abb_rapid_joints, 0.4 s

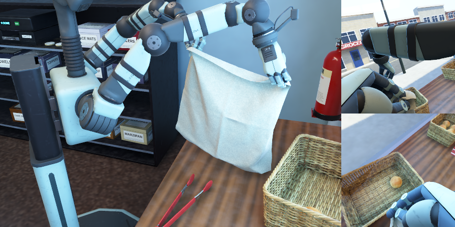R joints 148 11 -21 48 43 -73 73, 552 -489 361, 64 10 -76, -47 -73 -49, 0, tips 10 52 97, 18 41 103, 2 51 107, -11 41 102. L joints 127 0 100 69 32 -31 -30, 382 -254 413, -36 -58 -73, -48 79 -38, 0, tips 13 -36 103, 18 -47 105, 4 -45 104, -10 -42 102. Torso joints 604. Camera -61 -1083 673, 36 81 -46, 91 -42 -4
T_ROB_R: MoveAbsJ [148.1,10.5,-21.0,48.0,42.7,-72.6,72.6], vmax, fine, tool0;
T_ROB_R: g_MoveTo 0.0;
T_ROB_R: Set_thumb [10.3,51.5,97.3];
T_ROB_R: Set_index [17.7,40.7,103.2];
T_ROB_R: Set_middle [2.0,50.6,107.5];
T_ROB_R: Set_ring [-10.6,41.3,102.4];
T_ROB_L: MoveAbsJ [126.5,-0.1,100.2,68.6,31.5,-30.7,-29.7], vmax, fine, tool0;
T_ROB_L: g_MoveTo 0.0;
T_ROB_L: Set_thumb [12.8,-36.5,103.0];
T_ROB_L: Set_index [17.8,-46.7,105.3];
T_ROB_L: Set_middle [3.5,-45.3,104.0];
T_ROB_L: Set_ring [-10.4,-41.9,102.3];
Set_torso [604.1];

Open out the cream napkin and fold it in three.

T_ROB_R: MoveAbsJ [151.2,13.2,-21.5,50.3,42.5,-71.8,70.3], vmax, fine, tool0;
T_ROB_R: Set_thumb [13.7,50.5,98.4];
T_ROB_R: Set_index [16.6,37.5,101.9];
T_ROB_R: Set_middle [4.1,40.8,102.6];
T_ROB_R: Set_ring [-10.6,41.2,102.4];
T_ROB_L: MoveAbsJ [124.3,-3.2,101.5,65.1,28.8,-34.1,-29.5], vmax, fine, tool0;
T_ROB_L: g_MoveTo 0.3;
T_ROB_L: Set_thumb [13.8,-42.9,100.9];
T_ROB_L: Set_index [16.8,-41.0,102.9];
T_ROB_L: Set_middle [3.6,-44.0,103.4];
T_ROB_L: Set_ring [-10.4,-41.8,102.3];
